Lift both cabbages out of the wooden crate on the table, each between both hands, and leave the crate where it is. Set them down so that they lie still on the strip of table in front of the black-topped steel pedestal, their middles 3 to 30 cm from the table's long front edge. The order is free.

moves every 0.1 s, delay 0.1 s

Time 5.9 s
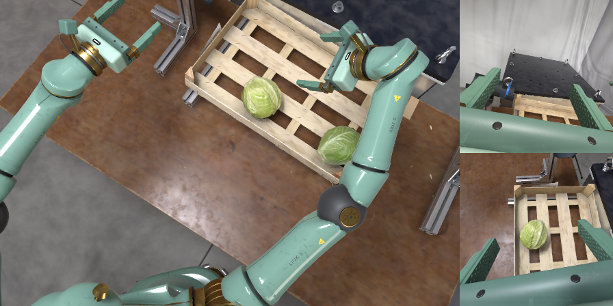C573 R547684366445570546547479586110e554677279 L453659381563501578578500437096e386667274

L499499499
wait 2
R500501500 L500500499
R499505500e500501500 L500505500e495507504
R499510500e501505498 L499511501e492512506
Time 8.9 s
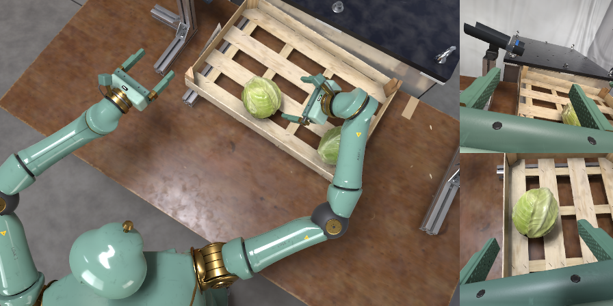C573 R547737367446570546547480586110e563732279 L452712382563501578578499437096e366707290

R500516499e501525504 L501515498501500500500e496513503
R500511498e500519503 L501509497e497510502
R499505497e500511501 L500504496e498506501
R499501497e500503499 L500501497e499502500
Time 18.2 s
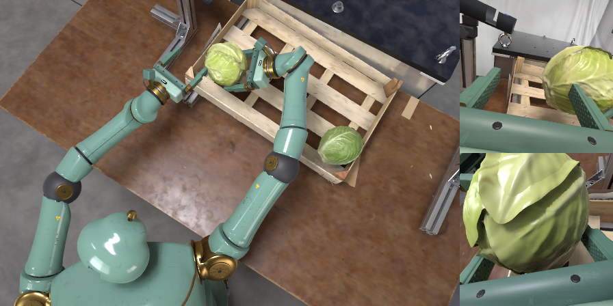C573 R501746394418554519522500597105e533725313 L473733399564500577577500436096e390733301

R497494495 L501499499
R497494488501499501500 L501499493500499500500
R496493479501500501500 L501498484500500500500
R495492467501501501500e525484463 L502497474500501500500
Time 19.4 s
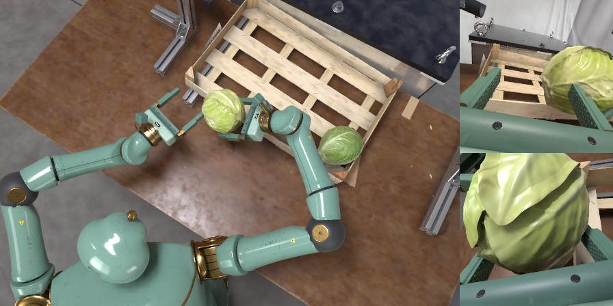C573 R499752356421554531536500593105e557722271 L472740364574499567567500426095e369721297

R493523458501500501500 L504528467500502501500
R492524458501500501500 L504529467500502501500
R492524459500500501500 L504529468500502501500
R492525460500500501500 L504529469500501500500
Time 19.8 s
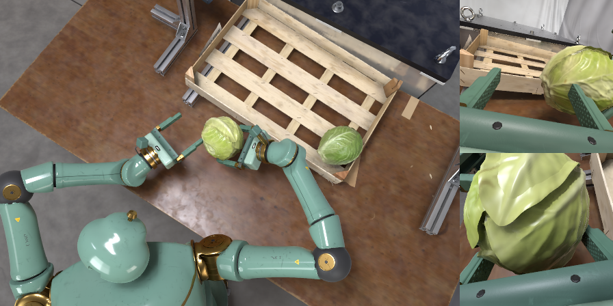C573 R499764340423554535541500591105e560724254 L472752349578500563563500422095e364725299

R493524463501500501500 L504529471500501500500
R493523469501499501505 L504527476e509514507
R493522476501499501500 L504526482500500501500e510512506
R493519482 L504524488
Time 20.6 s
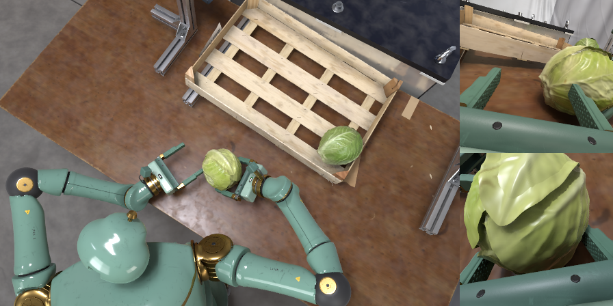C573 R498785323425554539546500589105e559727238 L472772334581499559559499419095e363739305

R494504496500497501507 L504509501
R494504496498497501506
hold
hold
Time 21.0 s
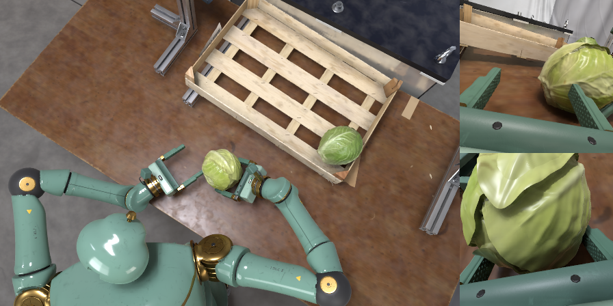C573 R498786323425553540546499589104e560729239 L471774334581498558558499419095e363742305

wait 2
R497501495500497501514 L501503502
R499500494 L499503501
R504499495 L496502499
R508499496 L492500496
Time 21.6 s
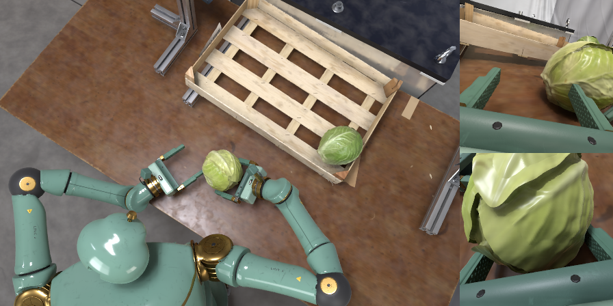C573 R498786322424553539545499589110e560729238 L471775334581499559559499419096e363742305

R512497495 L489497494
R514494495 L487494492
R515488494 L486487491e489484493
R515480493 L487479490e487479491
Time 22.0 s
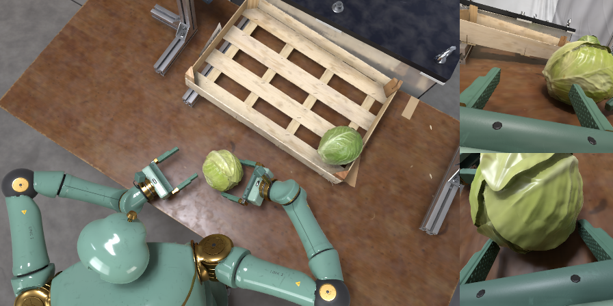C573 R504784320424553538544500590110e559729234 L466773331580500560560500420096e359740304

R513470493e488489485 L489470491e486474487
R512464495500500499460e488488487 L490464495e487469484
R516463497500500497460e494499488 L493465501
R523465500500500495460e502512491 L496473509500499500500
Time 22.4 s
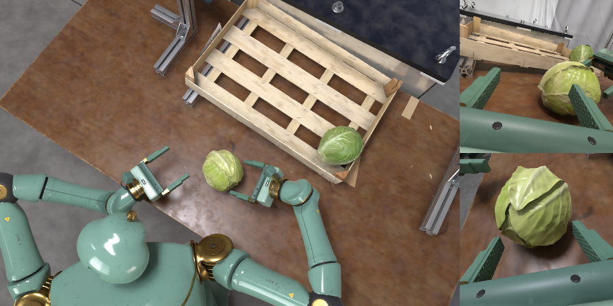C573 R510770317425554538544499590081e554725227 L461760328580499560560501420096e354729299

R533470504501501492478e506517496 L499482521500497500500
R541474506502502489500e509516502 L501490529500496500500
R546480507502502487500e510514507 L501496535500496500500
R549485508501503487500e506502510 L501498538500496500500
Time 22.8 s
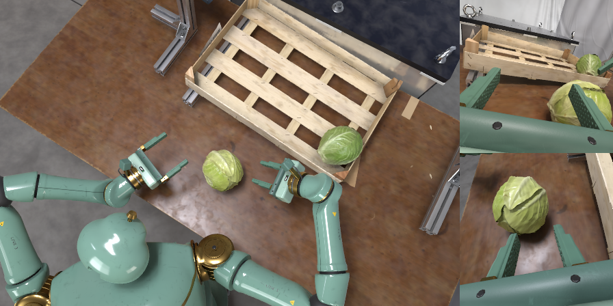C573 R526758319433563540546492589048e556731225 L461753338577500563563500423096e353723296

R552491509501503486500 L501498540500496500500
R554495508502503485500 L502497540500496500500
R555496508502503484500 L502497540500496501500
R555496509502503484500 L501498541500495501500
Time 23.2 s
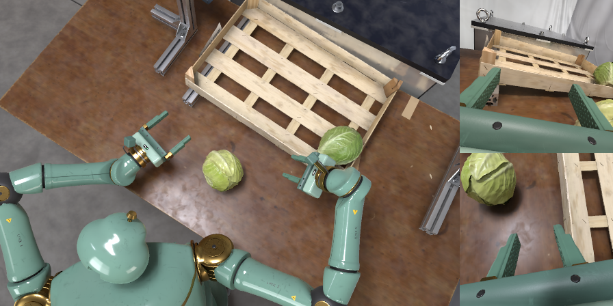C573 R549754321450575544547481586048e557729229 L462752356574500568568500426096e357726298

R555497509502503484500 L501498541501495500500
R556499508501503484500 L502498541501496500500
R555502508501503485500 L502498540500496500500
R554506508502503485500 L501497540500495500500
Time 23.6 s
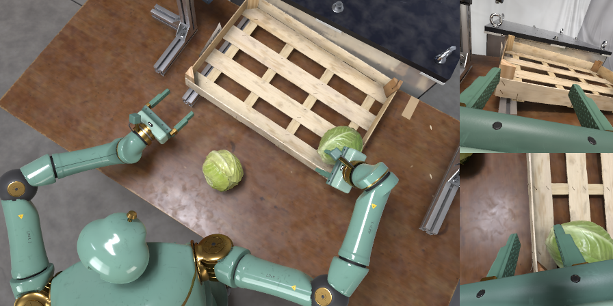C573 R573752324470583547545469584048e557724235 L463751374569500572572501431096e363730301

R554510508502503484500 L501497539500495500500
R550513507502503485500 L502498535500496500500
R540512505501503488500 L501498528500497500500
R529509504501502491500 L501498520500497500500
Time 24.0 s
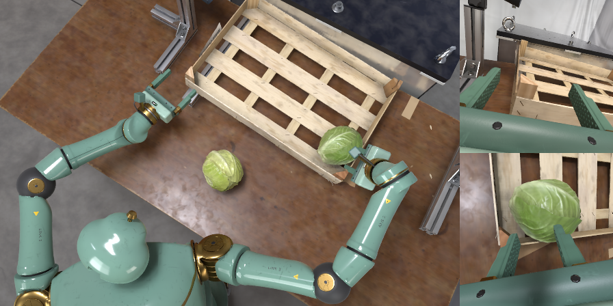C573 R595756327490587549541458581048e559724242 L464750391565500576576500435096e372735304

R516505502 L500498510
hold
hold
hold
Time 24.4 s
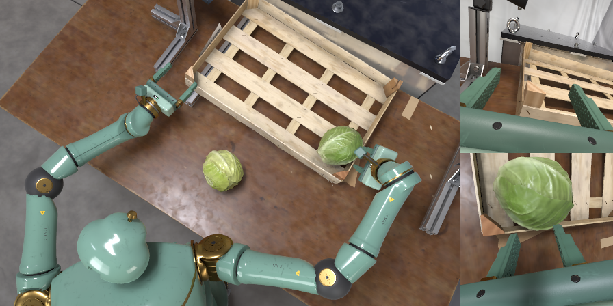C573 R600758327495587550539456581048e560725244 L464750395563500577577500437096e376737305

R503505503
R506511506
R509517509 L500500500
R510520511
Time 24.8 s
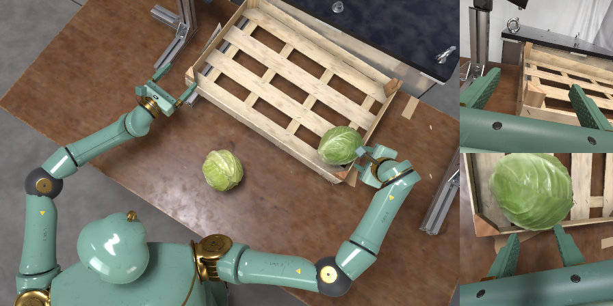C573 R602762329496587550539456581048e561727246 L464750395563500577577500437096e376737305

R505517511
R499512509
R493505506
R488500506
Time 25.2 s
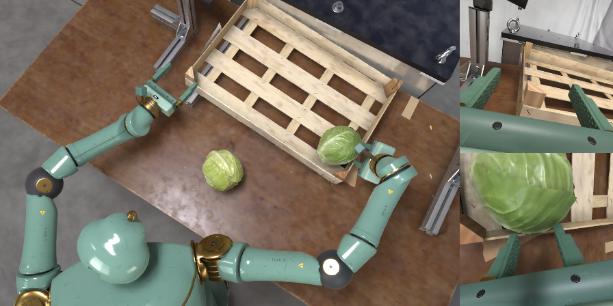C573 R604768334496587550539456581048e563730250 L464750395563500577577500437096e376737305

R484495505
R482493504
R483492504 L500499499
R483492504
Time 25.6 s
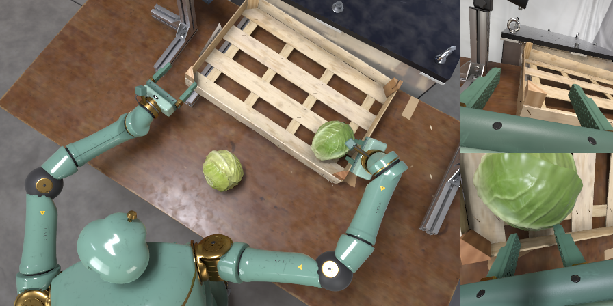C573 R597766336496587550539456581048e562729249 L463750395563500578578500437096e376738305

R484492504
R486494504
R493498503
R501503501
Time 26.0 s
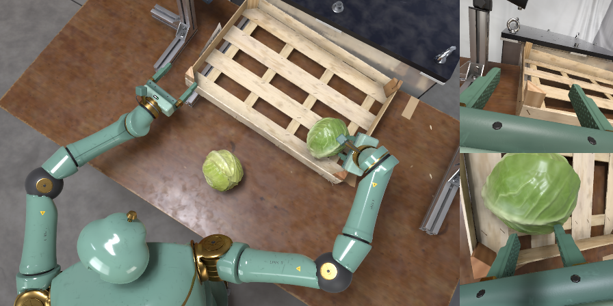C573 R591764339496587550539456581048e561726248 L464750395563500577577500437096e376737305

R509510501
R513516502
R509519506
R503519508
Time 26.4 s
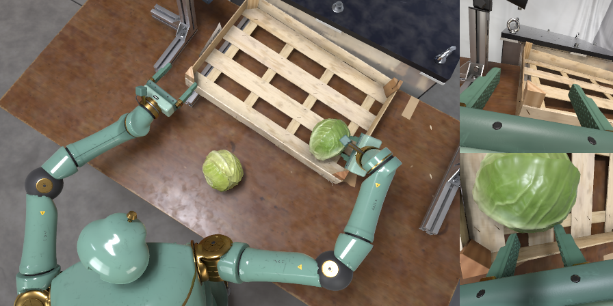C573 R596768339496586550539455580048e562728249 L464750395563500577577500437096e376737305

R496515509498501502500
R489514509495503505500
R484510508493506508500
R481506506492507510540
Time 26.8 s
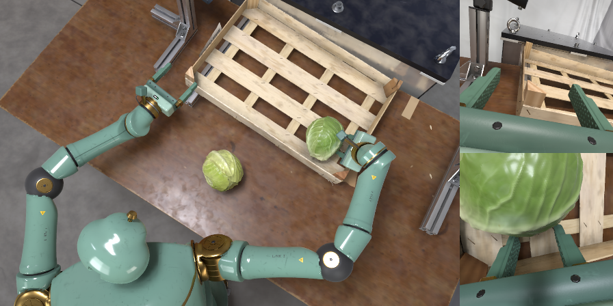C573 R593774343493588546544461581048e563731254 L464750395563500578578500437096e376737305

R477504507492507511540
R475502509494506511540
R471499513498504511527
R468497517502502510500
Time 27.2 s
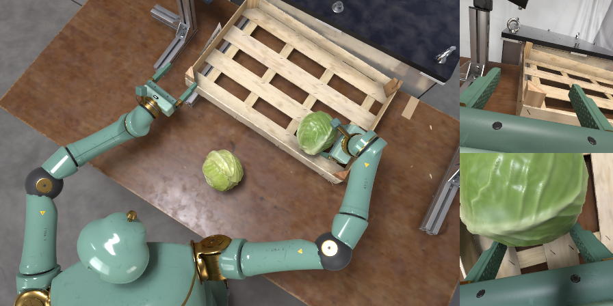C573 R583776348482591539557477579102e563730260 L464750395563500578578500437096e376737305

R466496519504500509500
R466495520505499508500
R473496517504499506500
R479497512503500504500
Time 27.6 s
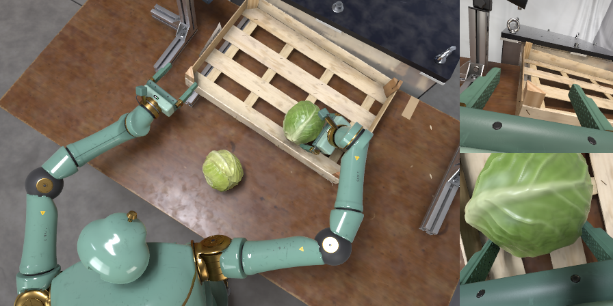C573 R569775356471585543560481578110e564733263 L464750395563500577577500437096e376737305

R490497506503500502500
R498499502
hold
hold
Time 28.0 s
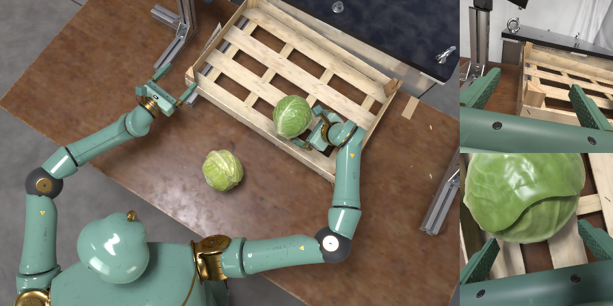C573 R565775359469583545560481578110e564735264 L464750395563500578578500437096e376737305

R500499499500500500500 L500499499
hold
hold
L501499499
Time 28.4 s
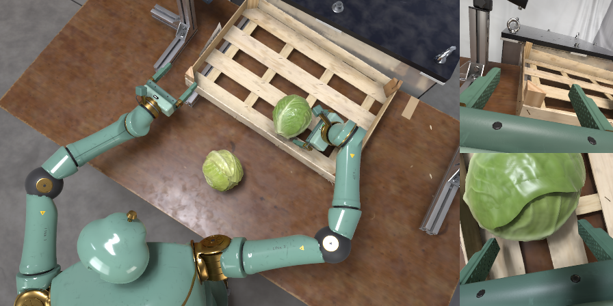C573 R565774359468583545560481578110e564735264 L464750395563500577577500437096e376738305

Re501504500
hold
hold
hold
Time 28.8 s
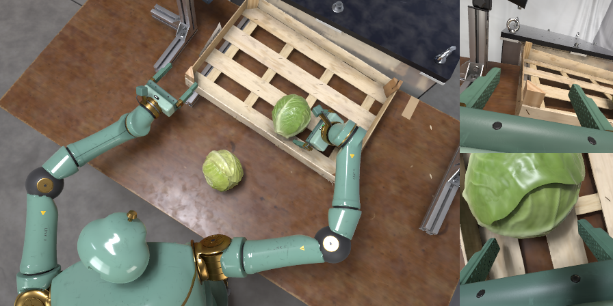C573 R565775359468583545560481578110e565736264 L464750395563500577577500437096e376738305

R497498502500499501500
R492499505
R487499508499497502500
R483498510499496502500
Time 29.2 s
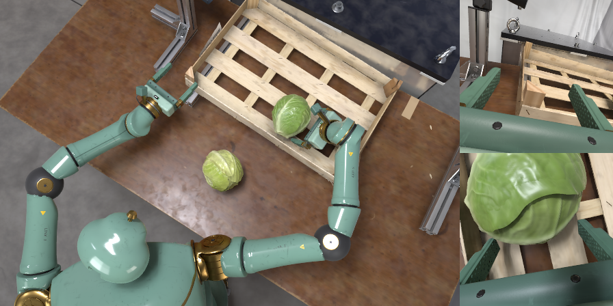C573 R562774361467583544559482579110e565736266 L464750395563500578578500437096e376737305

R479498514500495503500 L500500500
R475497517500495504500 L501501501
R472497519499494505500 L501503501
R470497521499493505500 L501504501
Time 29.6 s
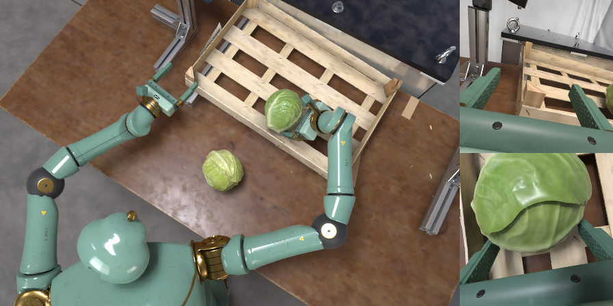C573 R553773367459582540553485584110e564739273 L464750395563500578578500437096e377738305

R468498521499493505500 L501504501
R467498521499493505500 L502504501
R467497522499492505500 L502504501
R468496522499493506500 L502505501
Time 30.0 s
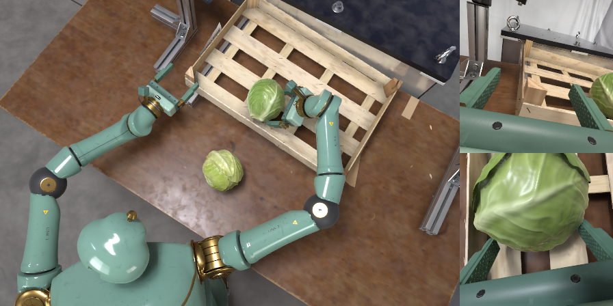C573 R538772377449580533544491589110e560737286 L465753396563500578578500437096e378740305

R469497522499493506500 L502507503
R470497521500493505500 L503508504
R470496520500494504500 L504508504
R471496520500494504500 L504510504
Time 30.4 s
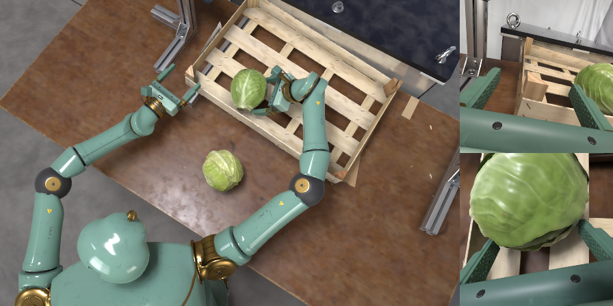C573 R524771387440576525534496594110e550732300 L466756398563500578578500437096e379743306

R473497519500494504500 L504510504
R475498517499494504500 L504509504
R478498514500495503500 L504507504
R482498513500496503500 L504506504
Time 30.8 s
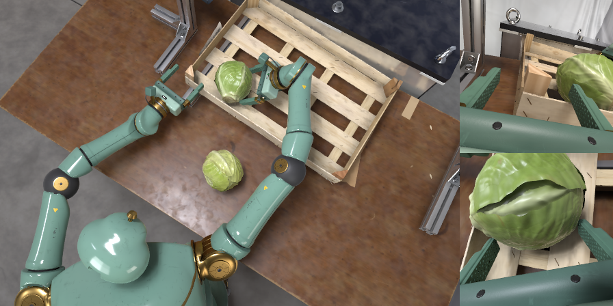C573 R513770395433573518525499597110e539733312 L468760400563500578578500437096e382749307

R488497509 L503504502
R490498506500498501500 L501502501501500500500
R494499502 L501501500
hold
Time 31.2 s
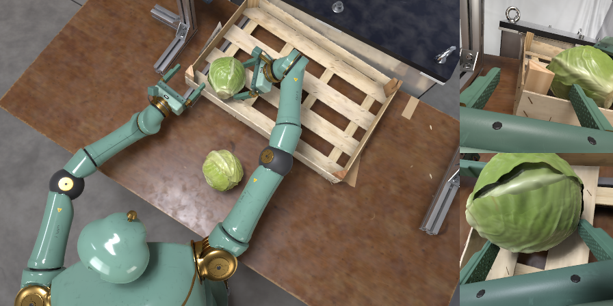C573 R508770399431571515521500598110e531736320 L469762401563500577577500437096e384753307

hold
R497500500500500503490 L500501501
R495502501501500506490 L501501503
R492506501502500509490 L502502505
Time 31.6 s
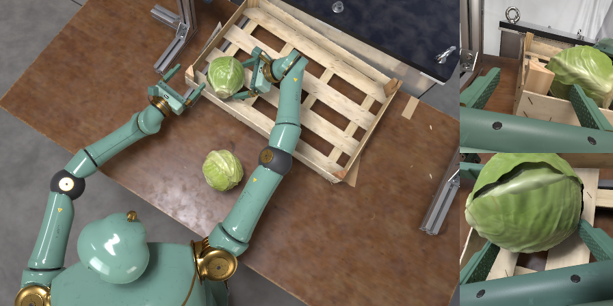C573 R507770400429569516521500598105e531737320 L469762402563500577577500437096e385753307

R490507501502500511500 L503503506
R489508501501499510500 L503503507
R488507500501499509500 L504503507
R488505500501499507500 L505503507
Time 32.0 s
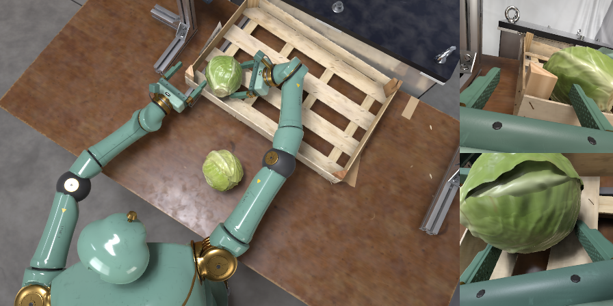C573 R503774401420557518522499598101e534741320 L470762404564500577577500436096e388756307

R490502499500499504500 L505504506
R489499497500498502504 L505504504
R489499496 L505504504
R492499497499497500495
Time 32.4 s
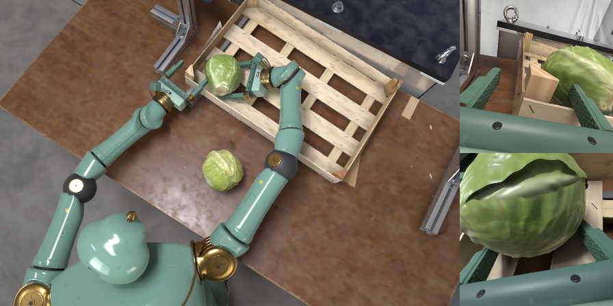C573 R501775402418553521524499597108e536743319 L471762405565499576576499435096e391760306

hold
hold
R493500495500496501500
hold
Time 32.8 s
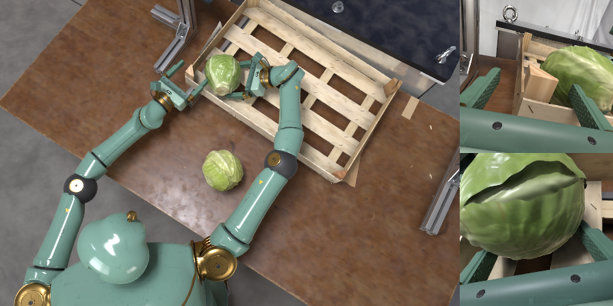C573 R501775402418553521524499597105e536743319 L471762405565499576576499435096e391760306

hold
R494496495499496501507 L503500504
R494492495 L503496504
R493485495 L503489504
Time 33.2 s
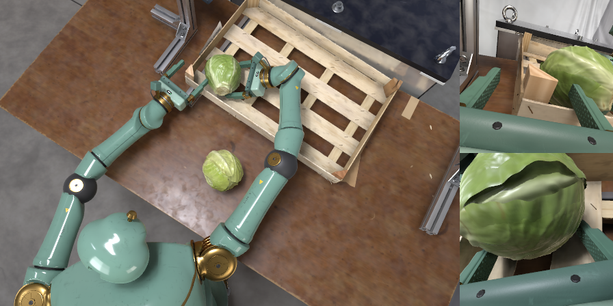C573 R501775402418553520524500597105e536743319 L472762405565500576576500435096e391760306

R493476494 L502482503
R493468493 L501475502
R492464494 L500472502
R490461493502496501500 L498469502
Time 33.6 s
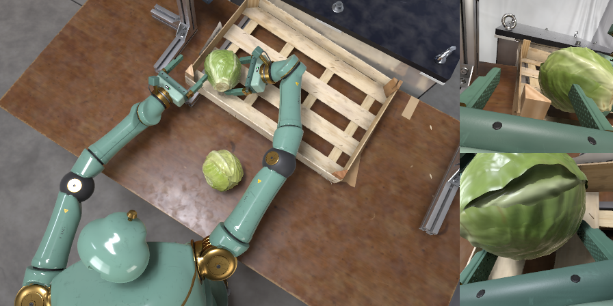C573 R501766402418554520524501597105e534740319 L471753405565500576576500435096e391754306

R488460492 L495468501
R485460490 L492468499
R484462490 L491470499
R485468490 L492476500
